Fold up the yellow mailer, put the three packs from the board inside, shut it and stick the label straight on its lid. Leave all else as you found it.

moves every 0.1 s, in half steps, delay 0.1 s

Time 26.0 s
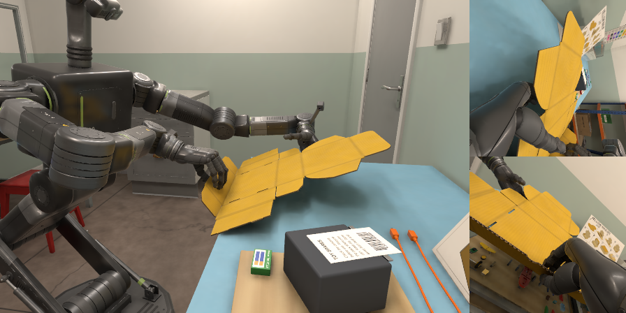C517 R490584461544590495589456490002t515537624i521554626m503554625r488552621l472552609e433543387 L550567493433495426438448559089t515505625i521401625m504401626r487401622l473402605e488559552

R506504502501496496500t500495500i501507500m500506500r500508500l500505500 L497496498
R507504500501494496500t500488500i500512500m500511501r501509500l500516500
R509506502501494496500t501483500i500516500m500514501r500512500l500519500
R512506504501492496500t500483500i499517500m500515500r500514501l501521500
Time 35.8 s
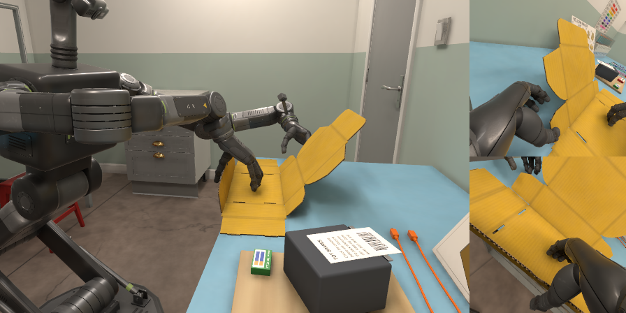C517 R501583463483598506598517505087t515495624i521596625m504598625r488597622l472598606e442525392 L548576511458556429414500551054t515481625i521415626m504410625r487423622l472423609e472562561

Rm500502501 L430500500t500498500i500511500m500512500r500505500l500503500
Rt500502500 L428498499t500497500i500503500m500512500
Rm500501501 L431500489499494502500t500500499i500502500m500505500r500499500l500497500e442526551
L434500478499488502500t501490497i500506498m500499499r500497500
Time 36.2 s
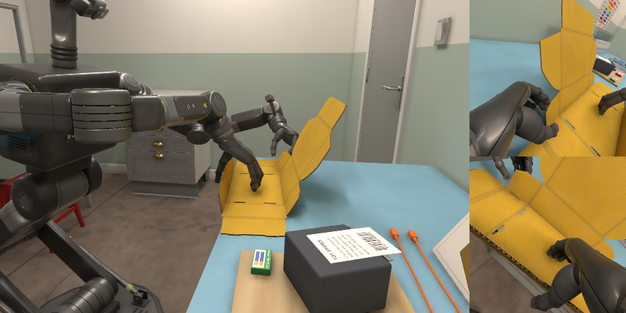C517 R501583463483598506598517505085t515497624i521596625m504598625r488597622l472598606e442525392 L536577511459558430414500551035t515475625i521425626m504426625r487432622l472430609e462570571

Rt500500501 L437502468498484499500t502477493i500514497m500500498
Rm501501501 L440502460498480496500t502482495i500511498m500501499
Rm501501500 L447502448494476491500t501486496i500511499m500503500r500501500l500501500
Rm501501500 L454502438495470486500t501490496i500511498r500502500
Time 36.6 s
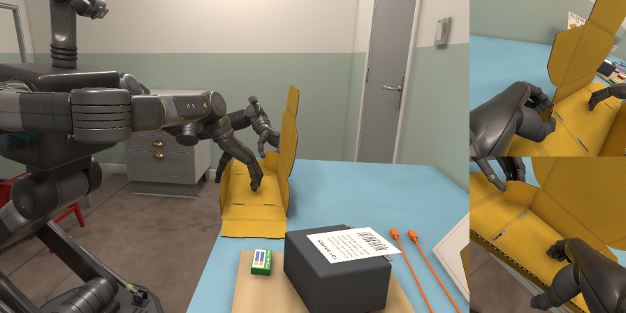C517 R501583463483598506598517505085t515497625i521596625m503597626r488597622l472598606e442525392 L525577506468558425408501540020t516462621i520427625m504427624r487429622l472427609e449574580

L471500436495468484500t500491497m500502500
L486500435495468484500i501510498
Rt501502500 L501498438496468482500t500490496i501511497m500504499r500503500l500503500
L510498440497466480500t500490496i501512497m500505499l500504500
